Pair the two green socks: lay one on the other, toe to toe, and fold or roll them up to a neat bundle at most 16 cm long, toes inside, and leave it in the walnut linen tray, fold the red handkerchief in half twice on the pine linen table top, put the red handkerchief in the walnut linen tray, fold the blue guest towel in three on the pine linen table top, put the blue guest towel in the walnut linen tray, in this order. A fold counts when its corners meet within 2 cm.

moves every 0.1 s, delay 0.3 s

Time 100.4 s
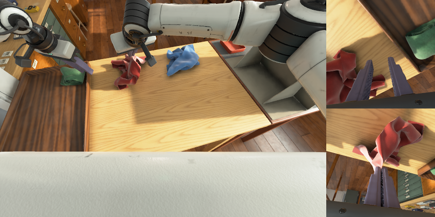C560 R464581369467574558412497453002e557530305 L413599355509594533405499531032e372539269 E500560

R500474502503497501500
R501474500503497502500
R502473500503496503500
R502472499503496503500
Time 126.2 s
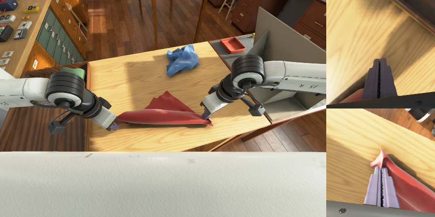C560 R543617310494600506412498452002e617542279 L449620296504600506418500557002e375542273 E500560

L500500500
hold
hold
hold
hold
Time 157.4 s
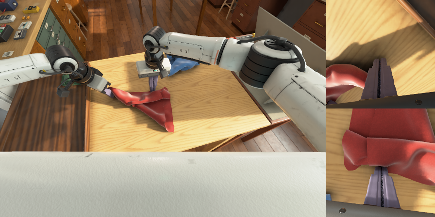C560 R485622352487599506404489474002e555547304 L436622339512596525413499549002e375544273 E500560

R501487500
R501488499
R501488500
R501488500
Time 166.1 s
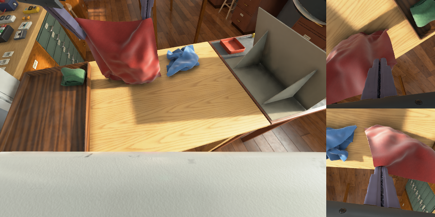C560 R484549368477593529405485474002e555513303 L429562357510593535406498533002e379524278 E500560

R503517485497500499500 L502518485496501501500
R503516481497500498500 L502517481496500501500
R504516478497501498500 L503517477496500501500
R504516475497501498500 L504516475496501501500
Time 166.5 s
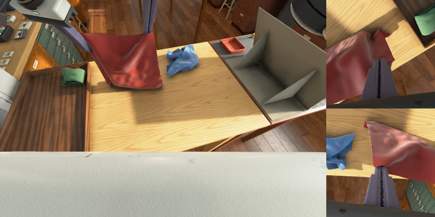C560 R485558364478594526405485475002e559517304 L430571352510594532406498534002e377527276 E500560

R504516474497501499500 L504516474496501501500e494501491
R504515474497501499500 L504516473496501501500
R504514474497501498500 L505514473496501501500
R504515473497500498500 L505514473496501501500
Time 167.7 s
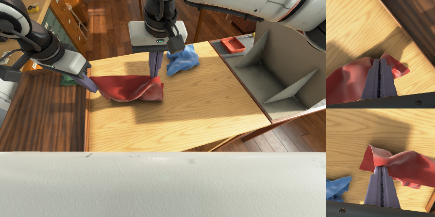C560 R490579332485598516403489479002e572525304 L435591320504598518407497536002e371532268 E500560

R505518478497500499500 L504516478498499502500
R504517477498501499500 L503516478497499503500
R504517477498501498500 L503516478497500503500e503502504
R503517478497500498500 L503515479498500503500
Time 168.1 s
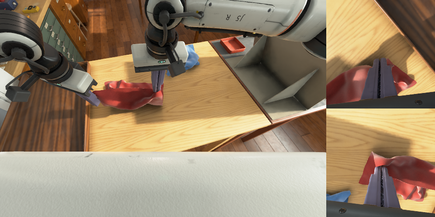C560 R492587323488598513402491480002e574528304 L436597310500599514407495536002e370534267 E500560

R503518479497500498500 L504514480498500503500
R505520479498501498500 L504514480498498503500
R506521479498501498500 L503514481499497504500
R505522480497501498500 L502515480499496505500
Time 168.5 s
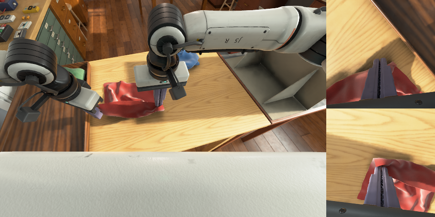C560 R494595313490599510402492481002e575532304 L438604301495599511407492536002e371535268 E500560

R504523480497501498500 L503516480499496505500
R504522482498501498500 L503516481499496505500
R504521482497501499500 L503514482499496505500
R503520484497501499500 L503513483499496505500
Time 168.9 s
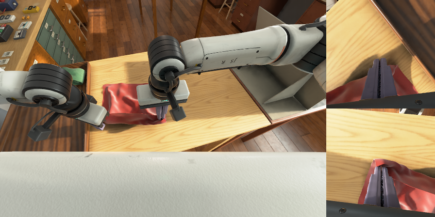C560 R496604304493600507402495482002e575537304 L439611292489599509406487532002e374539272 E500560

R503518485497501498500 L503512485499496505500
R502515487498501498500 L503510487500496505500
R503512489498501498500 L502508489500497504500
R502506494 L501504493499498503500
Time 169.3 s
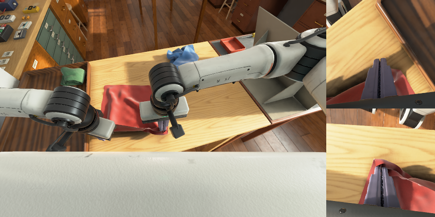C560 R498614296496600503401496484002e574542303 L441617284481598506406480527002e379544279 E500560

L500501497499499501500
hold
hold
hold
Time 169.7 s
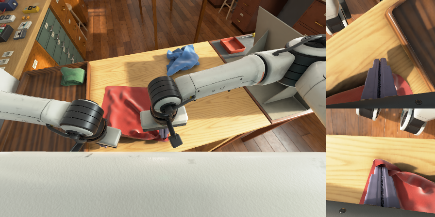C560 R499619292498600500401498485002e572545303 L442621280475597505406474523002e385548283 E500560

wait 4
R500500500500500500514 L500500500500500500515
R501500499500500500506 L499500500499500500506
R502501497500500500510 L499500499498500501510
R502501495 L499500498497500501500
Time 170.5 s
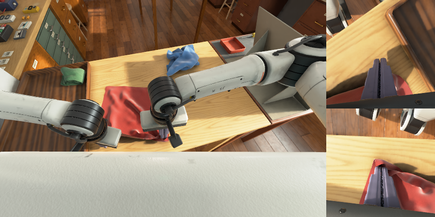C560 R499619292498600500401498485002e572545303 L442621280475597505406474523002e384548283 E500560

R503500494500500500503 L499500498496500501509
R504500493 L498499496496499501500
R505500491500500500521 L497498495496499501506
R506501489 L496498494496499500500
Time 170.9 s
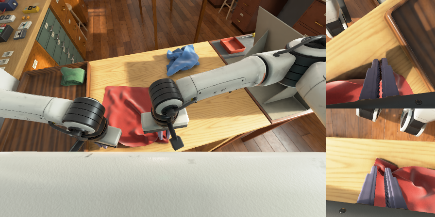C560 R499619290498600500401498485010e573546303 L441621279474597501406474524011e385548283 E500560

R507502488500500500507 L496498494496499500507
R507502488 L496498493496499501500
R507501489500500500507 L495497493496499501507
R507501492 L494497494496499501500
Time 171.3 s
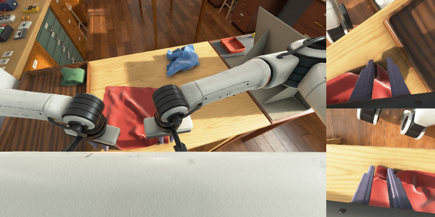C560 R502619286498600500401498485034e574546303 L440620277473596495406475524033e384547283 E500560

R506500494 L493496495496498500500
R505496497499503499500 L493493498498494498500
R505491500500505499500 L494489499499491496500
R505485501500506500500 L494484499499489495500
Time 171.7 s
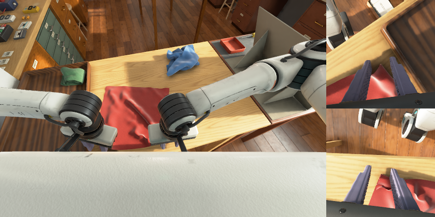C560 R505620282498600500401498485040e576547302 L438618274472595489406475524040e382546281 E500560

R505480501500506500500 L493479500499488494500
R506477502500505500500 L492476501499489494500
R506477502500505500500 L491476502498489494500
R506480501500506500500 L491479502498489495500
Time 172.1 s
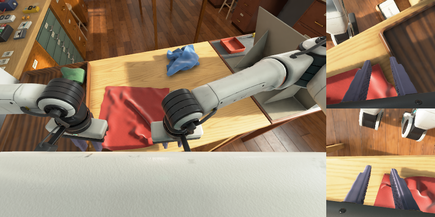C560 R507615282498600500400498493040e578545302 L435613274480597483402482511040e376543274 E500560

R507483501500507500505 L490483503499488495503
R508486503499510500500 L489487504501486498500
R510489505500513500504 L488490504502484500505
R513491509500515499500 L486492506503484501500
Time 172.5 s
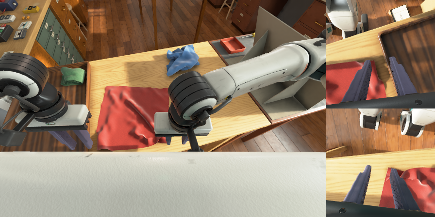C560 R510606282498600501400498501040e581540302 L431603275492597479401491494040e368537262 E500560

R514491512500515499500 L485493508503484502507
R515490514500515500500 L484494508503483502500
R517490517500515500505e523491490 L484495509503483501500
R518492519500515500500 L483495510503484501500
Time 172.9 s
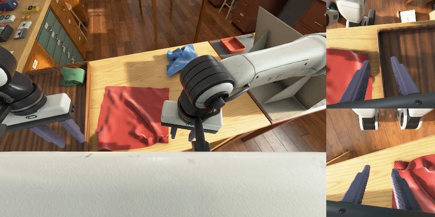C560 R516601285499600501402498521045e587537300 L425598277498598482405492470047e364535251 E500560

R518494521500515500507 L483495510503484502504
R519495523500515500500 L483495511504484502500
R519494524500515499500 L483494511504483502503
R518493523500515499500 L482494511503483501500
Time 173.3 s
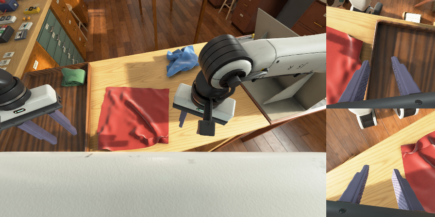C560 R524598293498600501410498543052e596535296 L418597281500599486415493447051e362534243 E500560

R517493523500515500504 L482495512503484501500
R517494523501516500500 L484496511503484502500
R516495522501516500500 L486496510504484502504
R514495520500515500500 L487497509504483501500
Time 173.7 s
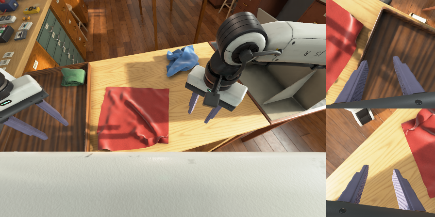C560 R532595302499600501422499562056e604534291 L411595286502600491432494427054e361533237 E500560

R513496517500515499505 L488497508503483501500
R511497514500515499500 L490498507503484502500e500503494
R510497512500514500500e504496496 L492498506503485502500
R506498507501509500500 L495498503502491501500
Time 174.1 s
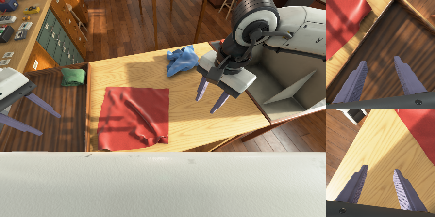C560 R539593311499600501439498579061e609533287 L405593291501600496452497412058e360533233 E500560

L498499501501497500505
hold
hold
hold
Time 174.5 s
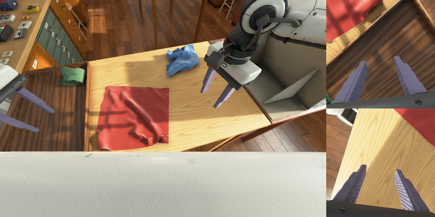C560 R543591315500600502453498588060e610530286 L402591293500600500468500405058e360532231 E500560

L500500500500500500497
hold
hold
R490503494500501500497
R480507489500502500494
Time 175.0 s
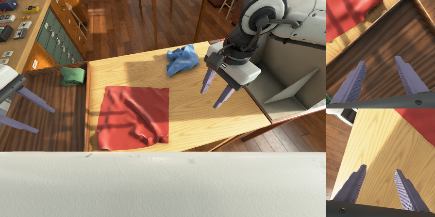C560 R543591315500600502453498588060e610530286 L402591293500600500468500405063e360532230 E500560

R476509486500503500500
R477509486500504500491
R477508487500504500500
R477507488499503501500
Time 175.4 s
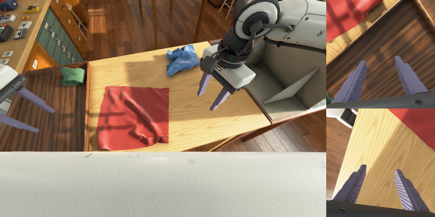C560 R539592312500600502454498589060e608531288 L402591293500600500468500405060e360532230 E500560

R477507487500503501500
R478508487500503500494
R477509487500503500500
R476508488500503500500
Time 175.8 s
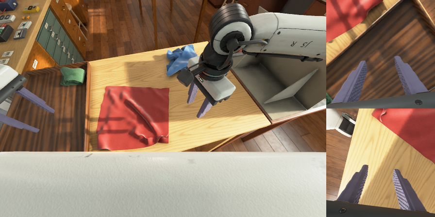C560 R529596306500600502459498591052e600532293 L402591293500600500468500405060e360532230 E500560

R475508488500503501500
R475508487500503501495
R476509487500503500500
R479508488500503500500
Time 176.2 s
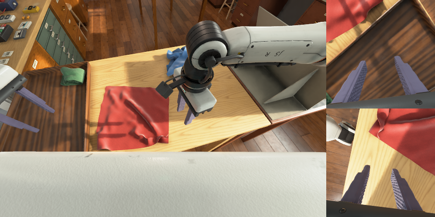C560 R519599301501600502463498593046e591534299 L402591293500600500468500405060e360532230 E500560

R487505493
hold
R500500500
hold
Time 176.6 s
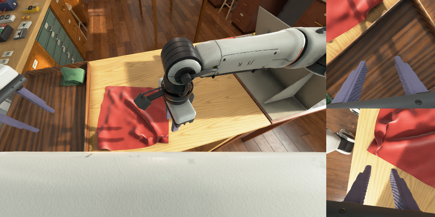C560 R508603295501600502468498595041e580537302 L402591293500600500468500405060e360532230 E500560

R500500501500501500505 L502500501
R499500506500504500500 L509502507500498500500
R499499511500507500500 L516504513500496500503
R498499514500508500500 L519504517500495500500
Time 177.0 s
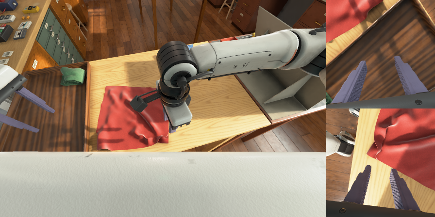C560 R507603295500600502468498595041e579537303 L402591293500600500468500405060e360532230 E500560

R498499515500508500507 L520504517500495500500e504499529
R498499514500508500500 L519504517500495500500
R499499514500509500503 L519503517500495500496
R499499514500509500500e500500501 L519503517500495500500e507500527
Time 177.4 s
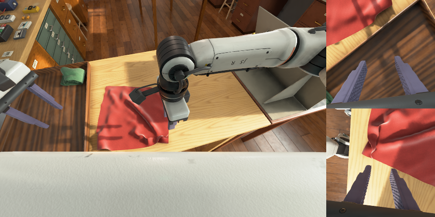C560 R507603298500600502477498597044e579537303 L408592297500600500473500404060e361533239 E500560

R498499515500508501500 L519503518501495500493
R498498515501508500500 L520502518501495500500
R499498515501508500505 L520503517500495500500
R499499515500508500500 L520504517500495500500
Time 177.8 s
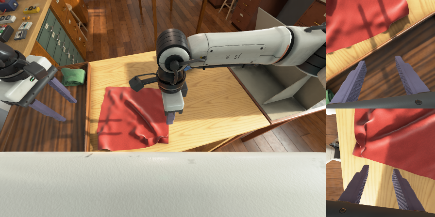C560 R506603304501600501490499599051e578537303 L417595305500600499481499402063e364533252 E500560

R499499514500508500500 L519504516501496499500
R499499508500505500500 L511502510501498499500
R500499502 L503501503
hold
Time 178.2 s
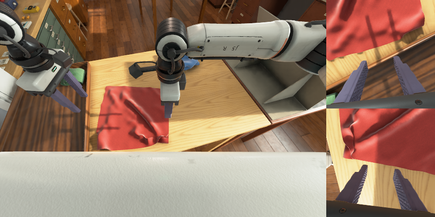C560 R506602311501600501502499600056e577536303 L425595313499600499489499401056e369533264 E500560

hold
R500507500 L501510500500498500500
R500515500 L502521500500496500500
R500522500 L503529501500496500500
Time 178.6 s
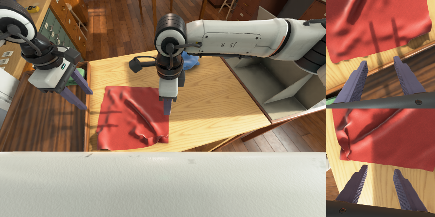C560 R506602312501600501506499600056e577536303 L428596315500600500490500400056e370533267 E500560

R499525500500500500503 L503532501500496500503
R499526500 L502533501500496500500
R498525500 L502533501501496500500
R499522500501499500496 L502529500501496500500
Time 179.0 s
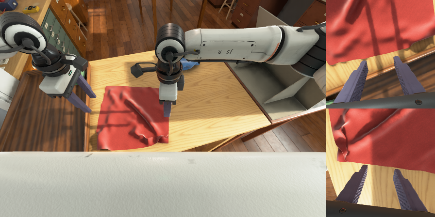C560 R506607312501600501506499600056e577539303 L429604315500600500495500400056e371536267 E500560

R499518500 L501523500500497500496
R500514500 L500516500500498500500
R500511500 L500512499
R500508500 L501509500501500500506
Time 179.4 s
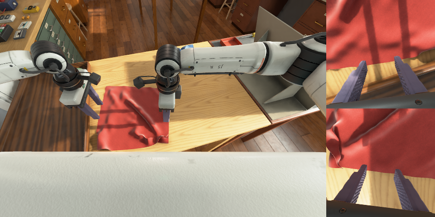C560 R505618312501600502506498600059e576545303 L430618316500600500501500400059e372541269 E500560

R500507500 L500507500
R501506500 L500506500
R500504500 L500505500
hold
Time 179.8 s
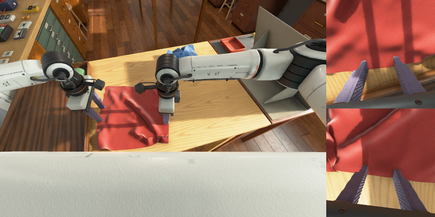C560 R505623312501600502506498600055e575547302 L430624316500600500503500400055e372543269 E500560

hold
R501504500500500500494 L500505500500500500493
hold
R501504500500500500494
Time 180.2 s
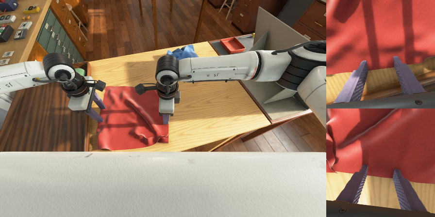C560 R505624313501600502506498600055e575548303 L430625316500600500503500400055e372544270 E500560

L500505500500500500504
hold
hold
R501504500500500500494 L499505499500500500495
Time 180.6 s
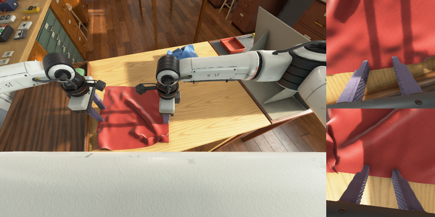C560 R505624313500600502505498600049e576548303 L430625316500600500503500400048e372544270 E500560

hold
hold
L500505500
hold
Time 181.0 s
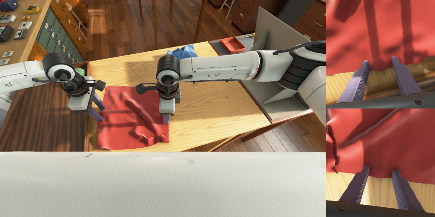C560 R505624313500600502505498600049e576548302 L430625316500600500503500400046e372544270 E500560

hold
R501504501500501499494 L500505500500500500494
hold
hold
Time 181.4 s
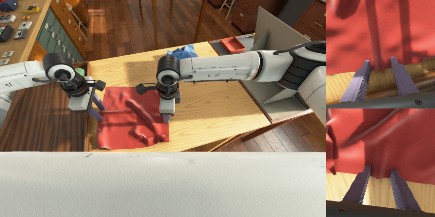C560 R505624313500600502505498600043e576548302 L430625316500600500503500400044e372544270 E500560

R501504501500500500500
R501504501500500500495 L499505500500500500494
hold
hold
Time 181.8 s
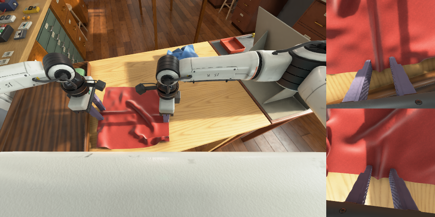C560 R505624313501600502506498600037e575548303 L430625316500600500503500400038e372544270 E500560

hold
R501503500500500500494 L499505500500500500495
hold
hold
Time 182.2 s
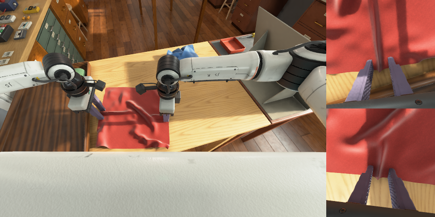C560 R505624313500600502506498600033e576548303 L430625316500600500503500400032e372544270 E500560

hold
R500503500500500499495 L499505499500500500494
hold
hold
